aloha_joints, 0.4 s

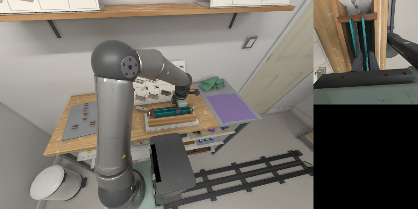R joints 107 24 -33 109 17 52 -147, -286 -341 980, 0 0 -100, 2 100 0, 18. Torso joints 516. Base. Head -100 48. Camera -81 72 1526, -12 -66 -74, -98 17 0
[1.868, 0.424, -0.575, 1.902, 0.295, 0.900, -2.572, 0.16, 0.516, 0.000, 0.000, 0.000, -1.745, 0.838]

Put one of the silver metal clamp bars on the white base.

[1.765, 0.348, -0.603, 1.867, 0.237, 0.996, -2.399, 0.21, 0.516, 0.000, 0.000, 0.000, -1.744, 0.838]
